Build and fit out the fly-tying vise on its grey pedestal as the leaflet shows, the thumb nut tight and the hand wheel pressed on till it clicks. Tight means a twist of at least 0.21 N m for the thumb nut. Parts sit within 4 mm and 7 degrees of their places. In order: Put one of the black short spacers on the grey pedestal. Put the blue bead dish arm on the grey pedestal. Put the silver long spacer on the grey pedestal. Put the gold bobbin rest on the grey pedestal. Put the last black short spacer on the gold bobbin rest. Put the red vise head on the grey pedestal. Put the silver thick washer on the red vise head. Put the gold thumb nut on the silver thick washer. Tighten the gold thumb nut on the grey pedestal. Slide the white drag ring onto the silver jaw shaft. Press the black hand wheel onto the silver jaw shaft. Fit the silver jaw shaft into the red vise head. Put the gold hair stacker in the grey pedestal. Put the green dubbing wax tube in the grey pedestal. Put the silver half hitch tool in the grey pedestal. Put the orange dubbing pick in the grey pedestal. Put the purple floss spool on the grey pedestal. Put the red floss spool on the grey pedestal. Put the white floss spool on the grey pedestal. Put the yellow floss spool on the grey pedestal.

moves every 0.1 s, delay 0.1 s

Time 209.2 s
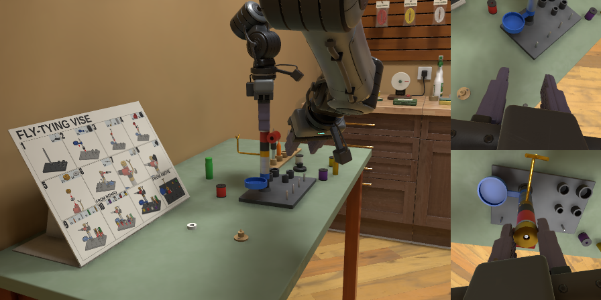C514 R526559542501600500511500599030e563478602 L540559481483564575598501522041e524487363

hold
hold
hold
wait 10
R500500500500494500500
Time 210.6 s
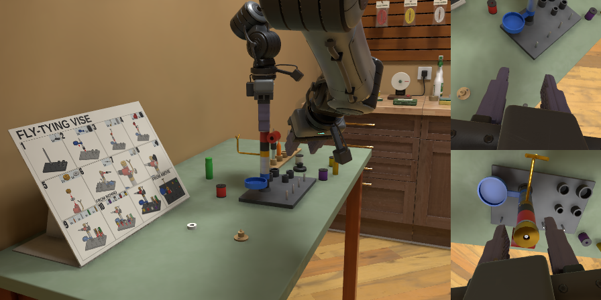C514 R526559542501600500511500599046e563478602 L540559481483564575598501522041e524487363

R500500500500482500500
R500500500500473500500
R500500500500470500500
R500500500500470500500
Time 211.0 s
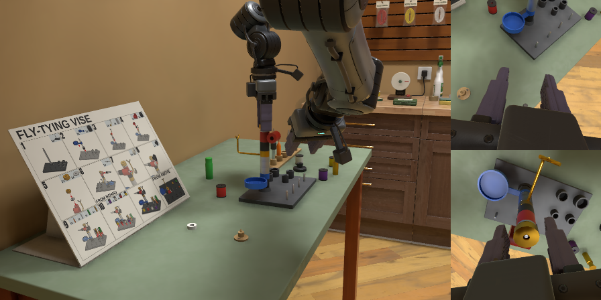C514 R527559542501600500487500599046e563477602 L540559481483564575598501522041e524487363

R500500500500470500500
R500500500500470500500
R499500500500470500500
R499500500499470500500
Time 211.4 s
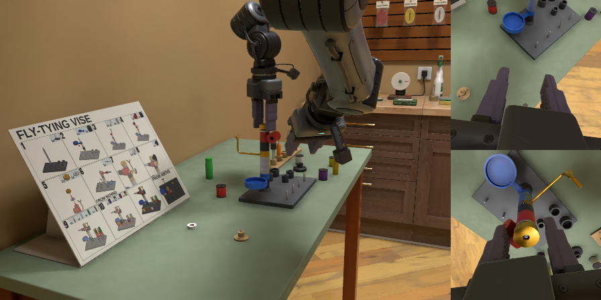C514 R527559542501600501443500582046e562477602 L540559481483564575598501522041e524487363

R500500500499470500500
R500500501500470500500
R500500500500470500500
R500500499500470500500
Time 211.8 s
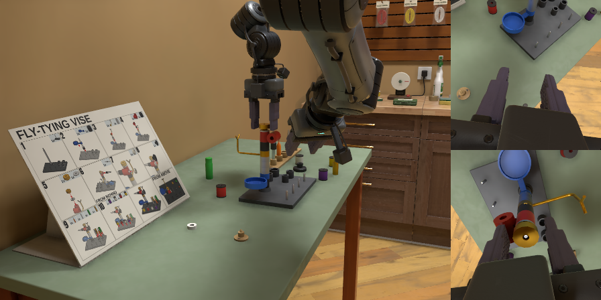C514 R526559543500600500412500548046e562475603 L540559481483564575598501522041e524487363

R501500500500470500500
R500500500500470500500
R500500500500470500500
R500499500500470500500
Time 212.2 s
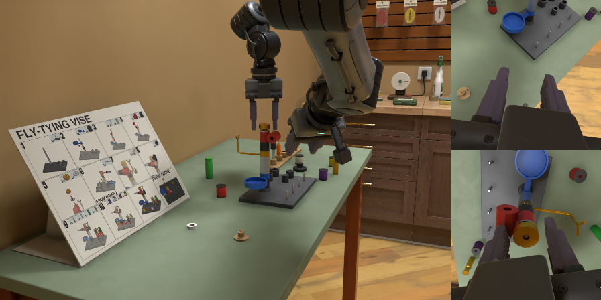C514 R526559543500600500400500504046e561474603 L540559481483564575598501522041e524487363

R500499500500470500500
R500500500500470500500
R500501500500470500500
R500500500500470500500
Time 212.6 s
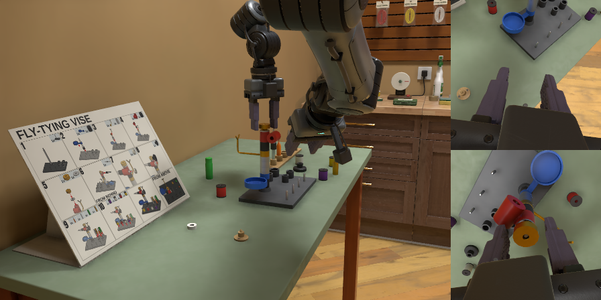C514 R526559543500600501409500459046e560473603 L540559481483564575598501522041e524487363

R500500500499470500500
R500500500499470500500
R500500501500470500500
R500500500500470500500
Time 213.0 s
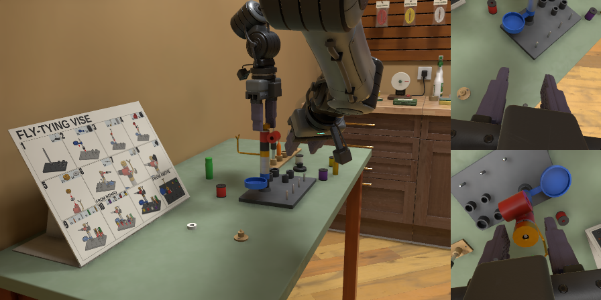C514 R525559542500600500437500422046e560472604 L540559481483564575598501522041e524487363

R500500500500470500500
R500500500500470500500
R501500500500476500500
R501500500500488500500
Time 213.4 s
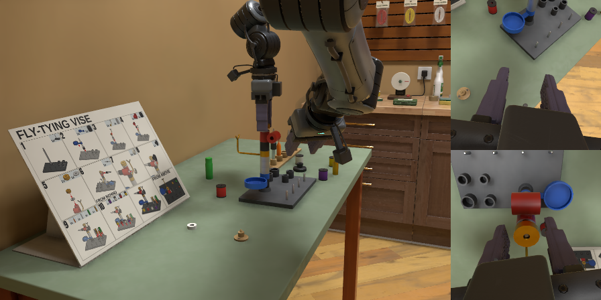C514 R525559542500600500479500402046e558471604 L540559481483564575598501522041e524487363

hold
hold
hold
R499500500
hold
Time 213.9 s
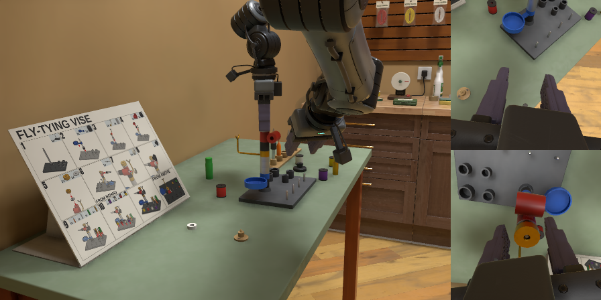C514 R525559542500600500490500401046e558471604 L540559481483564575598501522041e524487363

hold
hold
R500500500500500500497
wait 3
R500500500500500500497
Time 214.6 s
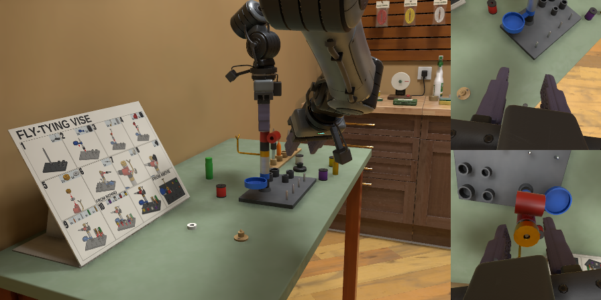C514 R525559542500600500489500401043e558471604 L540559481483564575598501522041e524487363

hold
R500500500500500500497
hold
R500500500500500500497
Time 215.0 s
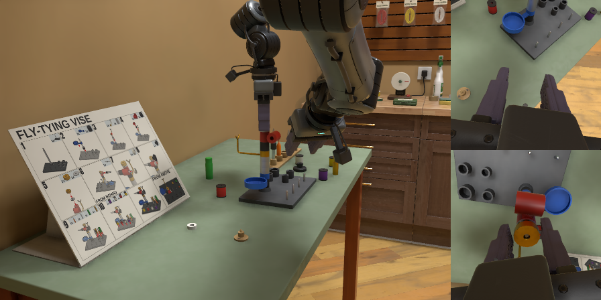C514 R525559542500600500489500401037e558471604 L540559481483564575598501522041e524487363

hold
R500500500500500500497
hold
R500500500500500500497
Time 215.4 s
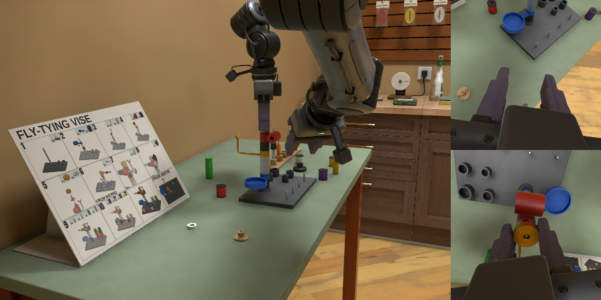C514 R525559542500600500489500401031e558471604 L540559481483564575598501522041e524487363

hold
R500500500500500500497
hold
R500500500500500500497
hold
R500500500500500500497
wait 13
R500500500500503500500
R500500500500509500500
R500500500500514500500
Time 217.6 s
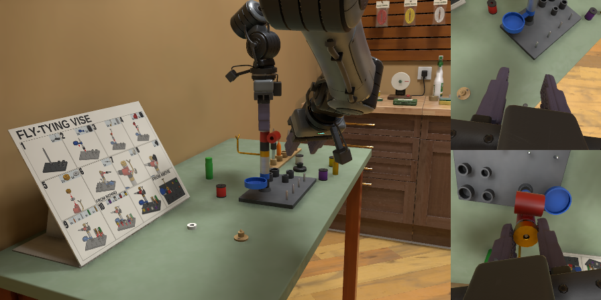C514 R525559542500600500488500401030e558471604 L540559481483564575598501522041e524487363

R500500500500515500500
R500500500500515500500
R500500500500515500500
R500500500500515500500
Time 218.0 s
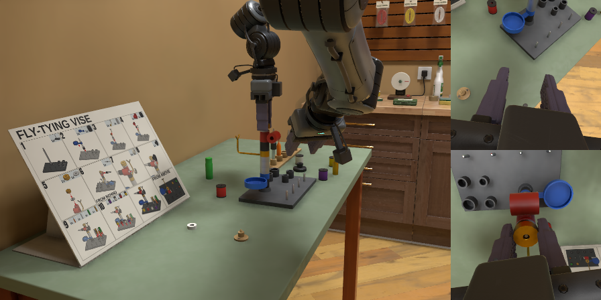C514 R525559542500600500466500406030e559472604 L540559481483564575598501522041e524487363

R500500500500515500500
R500500500500515500500
R500500500500515500500
R500500500500515500500
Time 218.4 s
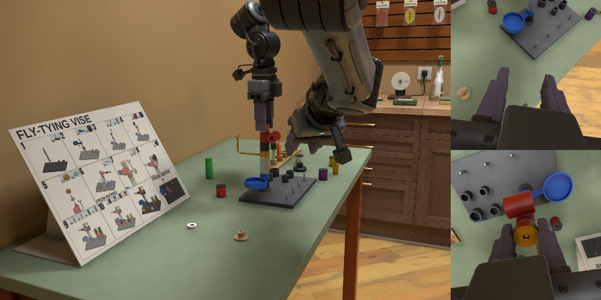C514 R525559543500600500445500416030e560473604 L540559481483564575598501522041e524487363

R500500500500515500500
R500500500500515500500
R500500500500515500500
R500500500500515500500
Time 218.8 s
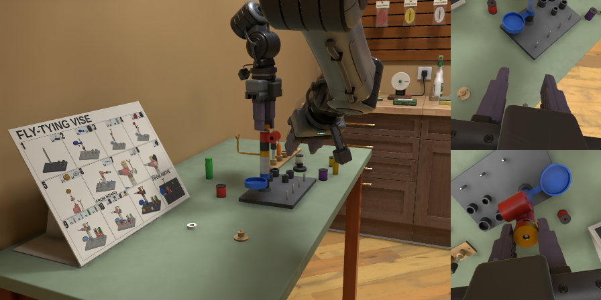C514 R525559543500600500428500431030e560473604 L540559481483564575598501522041e524487363

R500500500500515500500
R500500500500515500500
R500500500500515500500
R500500500500512500500
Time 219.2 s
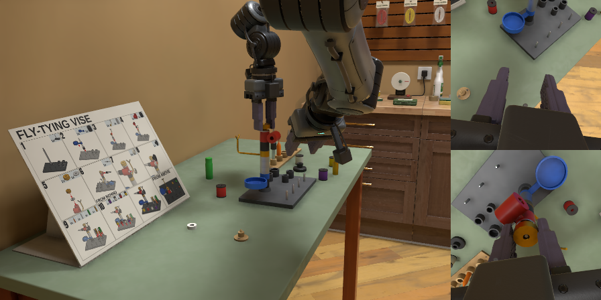C514 R526559543500600500414500450030e561474603 L540559481483564575598501522041e524487363

hold
hold
R500500500500502500500
R500500500500514500500
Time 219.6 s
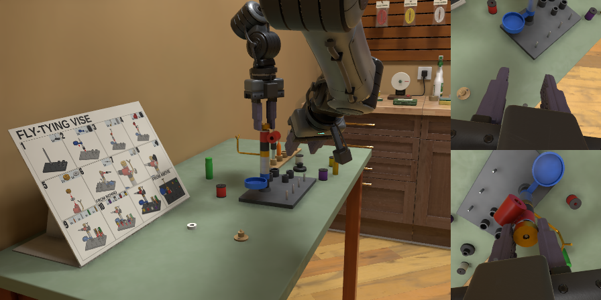C514 R526559543500600500409500459030e561474603 L540559481483564575598501522041e524487363

R500500500501528500500
R500500500501535500500
R500500500500536500500
R500500500500536500500
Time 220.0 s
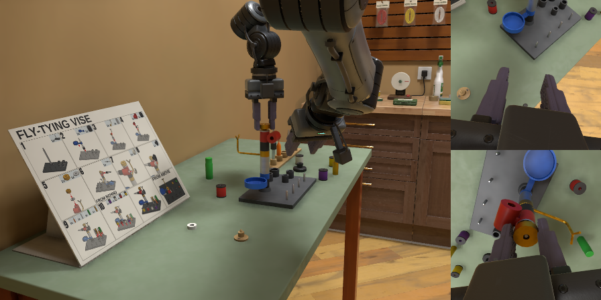C514 R526559543500600501400500494030e562476603 L540559481483564575598501522041e524487363

R500500500500536500500
R500500500500537500500
R500500500500537500500
R500500500500536500500
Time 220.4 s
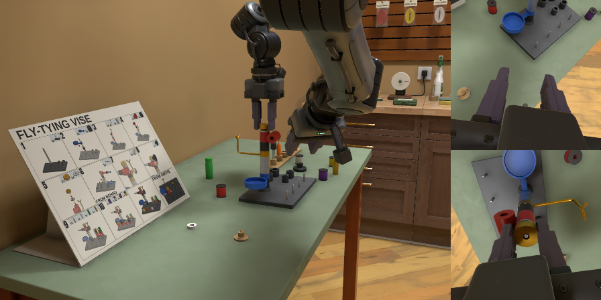C514 R526559543501600500412500548030e563477602 L540559481483564575598501522041e524487363

R500500500500536500500
R500500500500536500500
R500500500500536500500
R500500500501536500500
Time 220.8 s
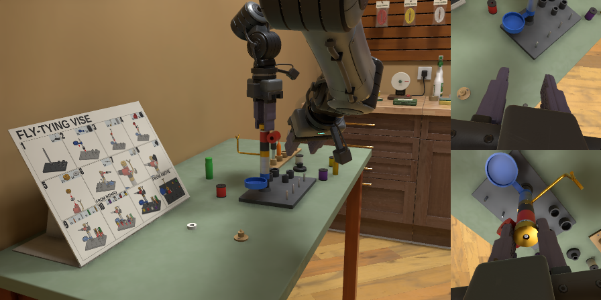C514 R527559542501600500451500587030e565479602 L540559481483564575598501522041e524487363

R500500500501536500500
R500500500500535500500
R500500500500523500500
hold
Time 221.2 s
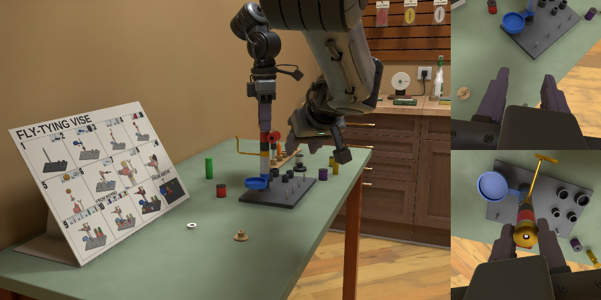C514 R527559542501600500504500600030e565479601 L540559481483564575598501522041e524487363

hold
R500500500500500500516
hold
hold
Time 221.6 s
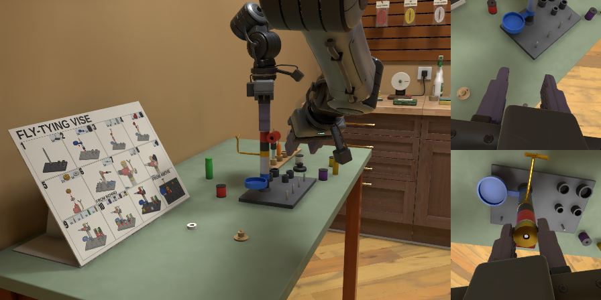C514 R527560542501600500511500599030e565479601 L540559481483564575598501522041e524487363

hold
hold
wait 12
R500500500500494500500
R500500500500482500500
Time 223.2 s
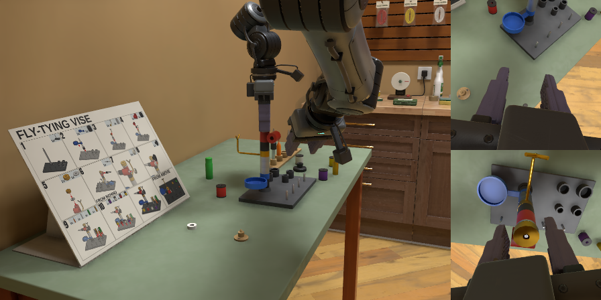C514 R527560542501600500511500599046e565479601 L540559481483564575598501522041e524487363

R500500500500473500500
R500500500500470500500
R499500500500470500500
R499500500500470500500
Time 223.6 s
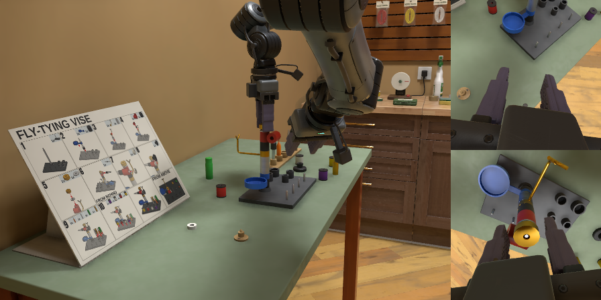C514 R527560542501600501475500597046e564479602 L540559481483564575598501522041e524487363

R500500500500470500500
R500500500500470500500
R500500500500470500500
R500500500499470500500
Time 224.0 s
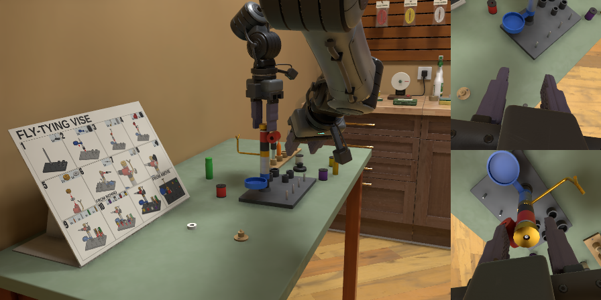C514 R527560542501600501434500575046e563478602 L540559481483564575598501522041e524487363

R500500500499470500500
R500500501500470500500
R500500501500470500500
R500500500500470500500
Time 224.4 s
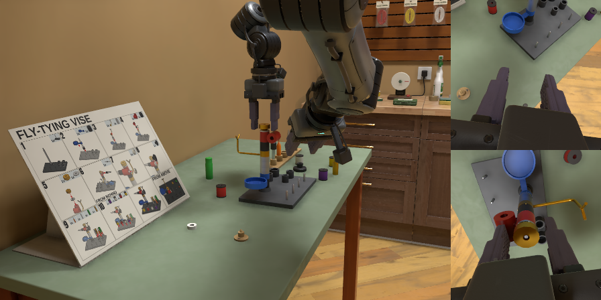C514 R526560543500600500407500538046e563477603 L540559481483564575598501522041e524487363

R500500500500470500500
R500500500500470500500
R500500500500470500500
R500499500500470500500
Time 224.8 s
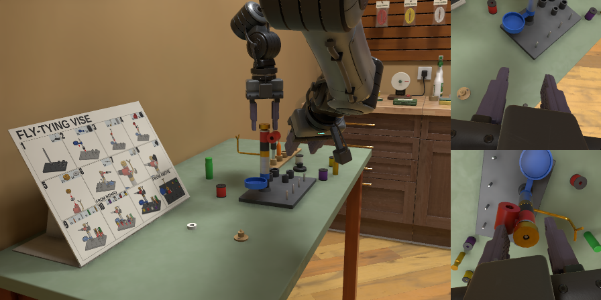C514 R526560543500600500400500492046e562476603 L540559481483564575598501522041e524487363

R500499500500470500500
R500500500500470500500
R500500500500470500500
R500500500500470500500
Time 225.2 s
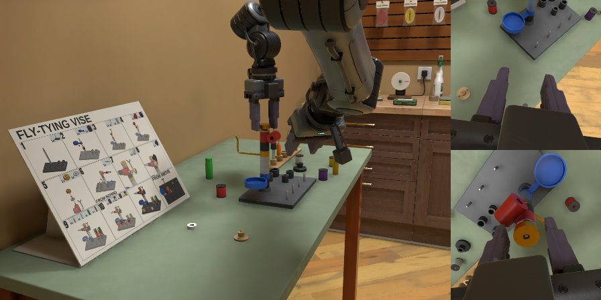C514 R526559543500600501414500448046e561475603 L540559481483564575598501522041e524487363

R500500500500470500500
R501500499499470500500
R501500499499470500500
R500500500500470500500
